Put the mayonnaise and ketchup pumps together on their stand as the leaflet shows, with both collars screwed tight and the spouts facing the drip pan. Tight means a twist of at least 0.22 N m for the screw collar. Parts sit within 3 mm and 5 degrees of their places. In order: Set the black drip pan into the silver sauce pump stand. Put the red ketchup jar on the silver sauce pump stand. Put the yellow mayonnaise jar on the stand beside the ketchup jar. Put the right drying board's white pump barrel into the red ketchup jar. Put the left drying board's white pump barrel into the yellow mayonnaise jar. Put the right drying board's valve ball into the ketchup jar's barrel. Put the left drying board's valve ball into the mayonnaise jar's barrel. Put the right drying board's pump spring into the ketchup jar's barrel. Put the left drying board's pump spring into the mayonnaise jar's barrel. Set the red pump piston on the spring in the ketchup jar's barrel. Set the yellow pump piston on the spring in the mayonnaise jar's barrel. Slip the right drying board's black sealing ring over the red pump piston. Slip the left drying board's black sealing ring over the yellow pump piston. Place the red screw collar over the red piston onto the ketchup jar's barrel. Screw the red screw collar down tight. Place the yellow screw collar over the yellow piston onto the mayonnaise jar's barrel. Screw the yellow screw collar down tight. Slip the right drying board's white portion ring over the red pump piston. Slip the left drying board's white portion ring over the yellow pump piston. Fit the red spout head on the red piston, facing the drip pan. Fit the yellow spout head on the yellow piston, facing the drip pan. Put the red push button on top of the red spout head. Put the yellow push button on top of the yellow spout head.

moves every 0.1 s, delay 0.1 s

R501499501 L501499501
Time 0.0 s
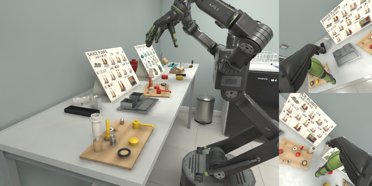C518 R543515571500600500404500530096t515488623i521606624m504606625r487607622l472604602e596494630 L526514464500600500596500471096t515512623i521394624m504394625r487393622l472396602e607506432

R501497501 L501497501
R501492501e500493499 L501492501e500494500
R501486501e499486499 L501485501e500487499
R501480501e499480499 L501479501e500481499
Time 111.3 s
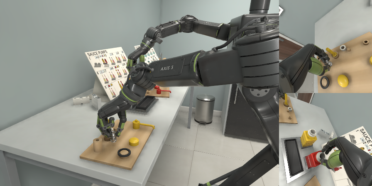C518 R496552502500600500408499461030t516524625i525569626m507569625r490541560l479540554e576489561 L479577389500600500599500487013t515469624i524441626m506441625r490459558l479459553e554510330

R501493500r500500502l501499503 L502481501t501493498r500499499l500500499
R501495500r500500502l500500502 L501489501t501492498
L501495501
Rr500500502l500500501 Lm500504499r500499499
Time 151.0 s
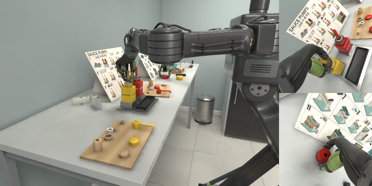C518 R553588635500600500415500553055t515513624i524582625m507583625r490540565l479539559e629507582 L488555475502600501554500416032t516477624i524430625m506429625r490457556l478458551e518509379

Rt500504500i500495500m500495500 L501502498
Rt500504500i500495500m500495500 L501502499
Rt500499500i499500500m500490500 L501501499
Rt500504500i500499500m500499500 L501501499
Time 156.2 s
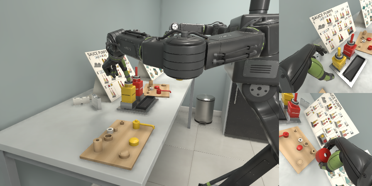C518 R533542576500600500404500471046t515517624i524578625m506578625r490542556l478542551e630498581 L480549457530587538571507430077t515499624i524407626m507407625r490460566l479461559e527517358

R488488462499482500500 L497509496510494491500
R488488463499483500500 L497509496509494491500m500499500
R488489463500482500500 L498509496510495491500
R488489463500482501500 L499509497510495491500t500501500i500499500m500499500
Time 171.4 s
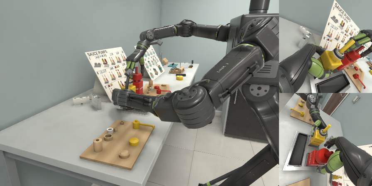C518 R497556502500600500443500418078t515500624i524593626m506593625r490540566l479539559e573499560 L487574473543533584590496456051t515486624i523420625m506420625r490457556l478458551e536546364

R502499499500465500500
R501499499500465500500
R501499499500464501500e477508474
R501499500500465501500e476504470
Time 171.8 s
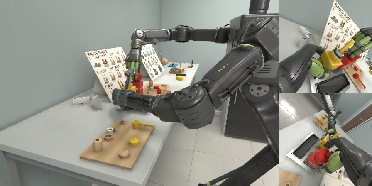C518 R497556501500600500492500400078t515500624i524593626m506593625r490540566l479539559e565505552 L487574473543533584590496456051t515486624i523420625m506420625r490457556l478458551e536546364

R501499500500469500500e478503469
R502499500500473500500t500503500i500498500m500498500e480502469
R502499500501479500500t500506500i500496500m500495500
R502499500501485500500i500496500m500495500
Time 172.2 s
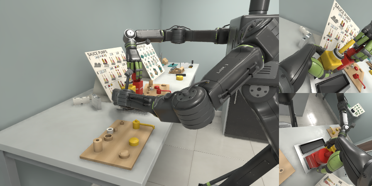C518 R497556501500600499532499405073t515503624i524591626m506591625r490540566l479539559e557506541 L486574473543533584590497456051t515486624i523420625m506420625r490457556l478458551e536546364

R501500500501492500500t500505500i500496500m500495500
R501499501t500505500i500496500m500495500
Ri500496500m500495500
R501499501500500500500t500501500i499500500m500499500
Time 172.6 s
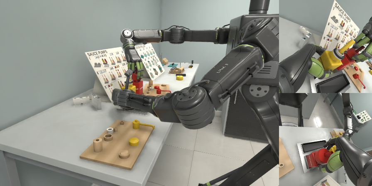C518 R496556501500600500539500408063t515508624i524587626m506586625r490540566l479539559e556506538 L486574473543532584590497456051t515486624i523420625m506420625r490457556l478458551e536547364

R501499501t500507500i500497500m500497500r500500499
Ri500493500m500493500r500500501
Rt500512500i500489500m500488500
Rt500510500i500488500m500488500r500500501
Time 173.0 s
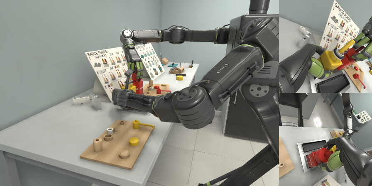C518 R496556501500600500539500408049t515515624i524580626m506578625r490540566l479539559e556506538 L486574473543533584590496456051t515486624i523420625m506420625r490457556l478458551e536547364

Rt500501500i500500499m500500499
Rt500510498i500498499m500498498r500500498l500501499
Rt501518497i499495499m500495498r500500497l501500497
Rt501520496i499492499m500492498
Rt502520496i499488499m500489498r500500497l501500497
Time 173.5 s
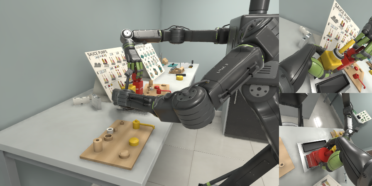C518 R496556501500600500539500408046t515517624i524579625m506578625r490540564l479539557e556506538 L486574473543533584590496456051t515486624i523420625m506420625r490457556l478458551e536547364

Rr500500497
Rl500500498
Rr500500497l500500498
hold
Rr500501497l500501498
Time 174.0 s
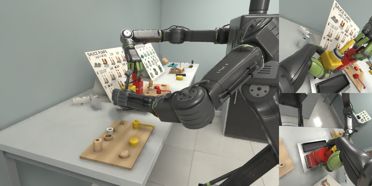C518 R496556501500600500539500408045t515517624i524579625m507577625r490540560l479539554e556506538 L486574473543533584590497456051t515486624i523420625m506420625r490457556l478458551e536547364

R502499500500502501500
R501499500500504500500
R502499501500508500500r500501498l500501499
R502499500500511500500
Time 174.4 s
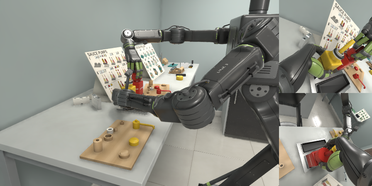C518 R496556501500600500533500406045t515517624i524578625m507577625r490541558l479540552e557506540 L486574473543533584590497456051t515486624i523420625m506420625r490457556l478458551e536547364

R502499501500514500500
R502499501500517500500r499501499l500501499
R502499501500518501500
R502499500500519501500e512497518
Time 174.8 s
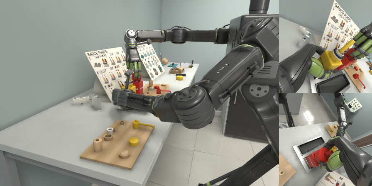C518 R496556502500600500513500401045t515517624i524578625m507577625r490542557l478541551e560506545 L486574473543533584590496456051t515486624i523420625m506420625r490457556l478458551e536547364

R502499500500519500500e512495516
R502499500500519500500e511496514
R502499500500519500500e512497514
R502499500500518500500e511496512
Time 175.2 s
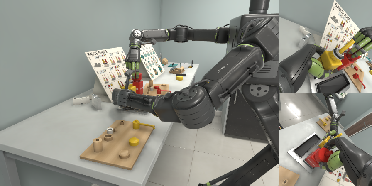C518 R496556502500600500482500402045t515517624i524578625m507577625r490542556l478542551e567504554 L487574473543533584590496456051t515486624i523420625m506420625r490457556l478458551e536546364

R502499500500518501500e510495511
R502499500500519501500e509494510
R502499500500519500500t504520496r500501499e508493508
R501499500500518500500e507491506
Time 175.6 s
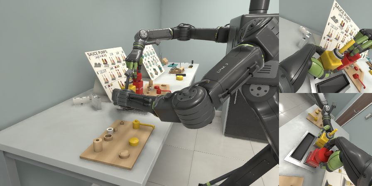C518 R497556502500600500455500410045t515517624i524578625m507577625r490542556l478542551e571501559 L487574473543533584590497456051t515486624i523420625m506420625r490457556l478458551e536546364

R501499500500518500500e507490505
R502499499500519500500e506488504 Lt501479496i500510499m500512498
R502499499500519500500e504487502
R502499500500519500500e503486501
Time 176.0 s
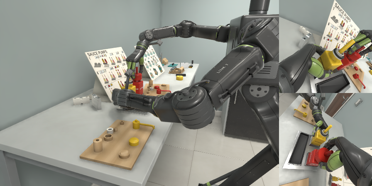C518 R497556502500600500433500426045t516517624i524578625m507577625r490543556l478542551e574496561 L487574473543533584590497456051t515486624i524420625m507419626r490457556l478458551e536546364

R502500500500519500500e502485499
R502500500500519500500
R502500500500519500500
R502500499500519500500
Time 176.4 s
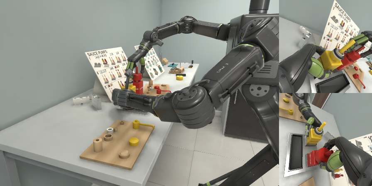C518 R497556502500600500415500447045t516517624i524578625m507577625r490543556l478542551e575489561 L487574473543533584590496456051t515486624i524420625m507419626r490457556l478458551e536546364

R502500499500519500500
R502500499500518500500e496488492
R501500499500513500500
hold
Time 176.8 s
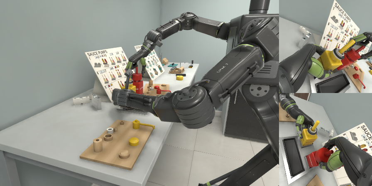C518 R497556502499600500405499469045t516517624i524578625m507577625r490543556l478542551e575484558 L487574473543533584590496456051t515486624i524420625m507419626r490457556l478458551e536547364

R501500500500502499500
hold
R502499499500500500500
R502499499500501500500
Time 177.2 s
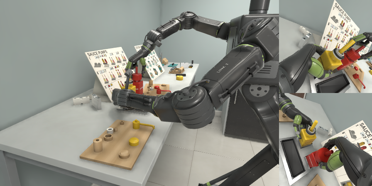C518 R497556502500600500404500471045t516517624i524578625m507577625r490543556l478542551e574484558 L487574473543533584590496456051t515486624i524420625m507419626r490457556l478458551e536546364

R501500499500507500500
R501500499500514500500
R502500499500518500500
R502500499500519500500
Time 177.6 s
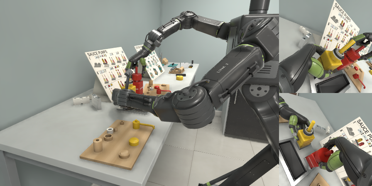C518 R497556502500600500401500488045t516517624i524578625m507577625r490543556l478542551e573483557 L487574473543533584590496456051t515486624i524420625m507419626r490457556l478458551e536546364

R501499499500519500500e491495489
R501499499500519500500
R502500499500519500500
R502500499500519500500
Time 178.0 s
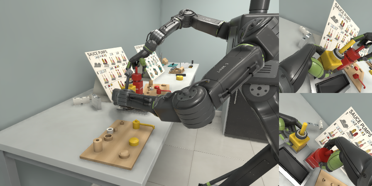C518 R497556502500600500401500516045t516517624i524578625m507577625r490543556l478542551e570481553 L487574473543533584590496456051t515486624i524420625m507419626r490457556l478458551e536546364

R502500499501519500500 Lt502479496m499512497
R501500499501519500500
R501500499500519500500e490497484
R502500500500519499500
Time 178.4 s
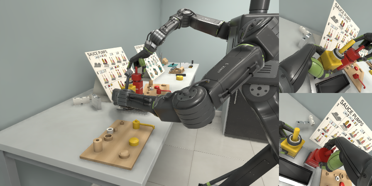C518 R497556501499600500409499542045t516517624i524578625m507577625r490543556l478542551e566481547 L487574473543533584590496456051t515486624i524420625m506420626r490457556l478458551e536547364

R502500500500519499500
R501500499500518500500
R501500499500519500500
R501500499500519500500
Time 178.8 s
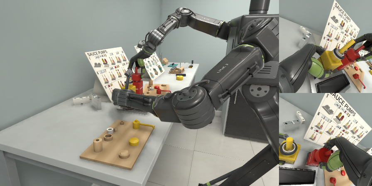C518 R497556501499600500425499566045t516517624i524578625m507577625r490543556l478542551e562481541 L487574473543533584590496456051t515486624i524420625m506420626r490457556l478458551e536547364

R501500500500519500500
R501500500500519499500e491501483
R501500499500519499500t502521496i498489498
R501500499500519500500
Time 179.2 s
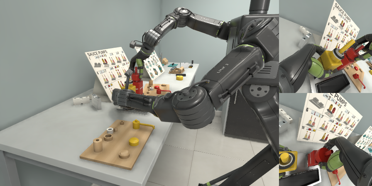C518 R497556501500600501446499584045t516517624i524578625m507577625r490543556l478542551e558481534 L487574473543533584590496456051t515486624i524420625m506420626r490457556l478458551e536547364

R501500500499518500500
R501499500499518500500
R501500500500516500500
R501500500500514500500
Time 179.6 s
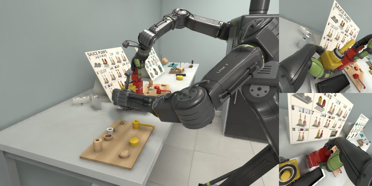C518 R497556501500600501469499595045t515517624i524578625m506577625r490543556l478542551e555484529 L486574473543533584590496456051t515486624i524420625m506420625r490457556l478458551e536547364

R501500499500511500500
R501500500500507500500
R501500500499504499500
hold
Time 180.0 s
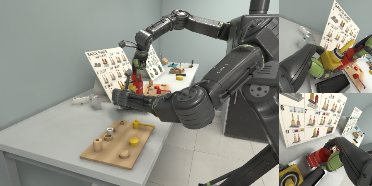C518 R497556501500600501481499598045t515517624i524578625m506577625r490543556l478542551e554485527 L487574473543533584590497456051t515486624i524420625m506420626r490457556l478458551e536547364

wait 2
Rt501512498i499494499m500495499
Rt500501500i500499500m500499500
R501499501t500498500i500502500m500502500
Rt500496500i500504500m500504500
Rt500494500i500506500m500506500r500499502l500499501
Ri500505500m500505500r500498504l500498504
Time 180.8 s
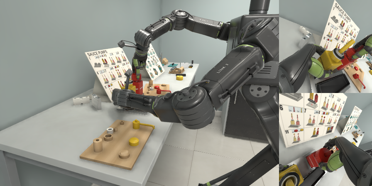C518 R497556501501600500481500598052t515514624i524581625m506580625r490543556l478542551e554485527 L486574473543532584590496456051t515486624i524420625m506420625r490457556l478458551e536547364

Rt500497500i500501500m500504500r500497505l501497504
Rm500501500r500499506l501499505
R501499501t500491500i500508500m500509500r500500503
Rr500500502l500500503
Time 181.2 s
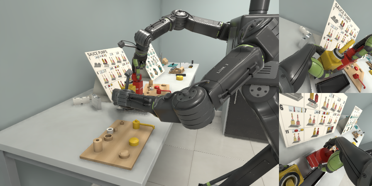C518 R497556501501600500481500598059t515510624i524584625m506584625r490540562l479539556e554485527 L486574473543532584590496456051t515486624i524420625m506420626r490457556l478458551e536547364

R501499501r500500502l500499502
Rl500500502
Rr500500502
Rr500500502
R501499501500498501500l500500501
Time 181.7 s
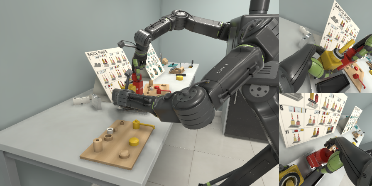C518 R497556501501600500481500598076t515501624i524592625m506593625r490541564l478539559e554485527 L486574473543532584590496456051t515486624i524420625m506420625r490457556l478458551e536547364

R501498501500493501500 Lt503479497i498511499
R501498501500487500500e504494506
R502499501500482500500
R502499501500476500500
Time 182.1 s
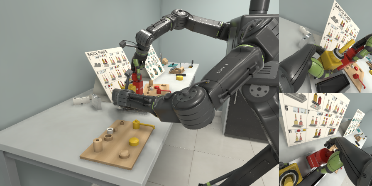C518 R497556501500600500468500595077t515501624i524592625m506593625r490540566l478539560e556483530 L486574473543532584590497456051t516486624i523420625m506420625r490457556l478458551e536547364

R502499501500470500500
R501499501500467500500e513494524
R502499501500466500500e514495525
R502499500500466500500e515498526
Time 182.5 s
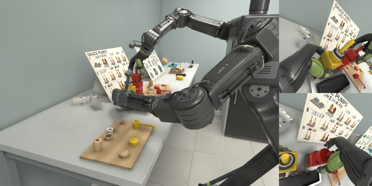C518 R497556501500600501430500572077t515501624i524592625m506593625r490540566l478539560e561480540 L486574473543533584590497456051t516486624i523420625m506420625r490457556l478458551e536547364

R502499500499466500500e517502526
R502499501499466501500e517503526
R502498501499466501500e517504525
R501497501500466500500e516505522
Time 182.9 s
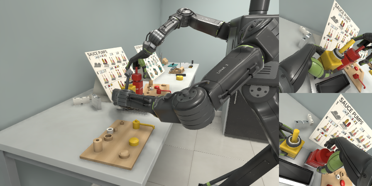C518 R497557501500600500406500534077t515501624i524592625m506593625r490540566l478539560e567481548 L486574473542532585590497456051t516486625i523420625m506420625r490457556l478458551e536547364

R502500500500466500500e514507519
R501499500499465500500e512507516 Lt502479496m500512498
R501499501499466500500
R501499501500467501500
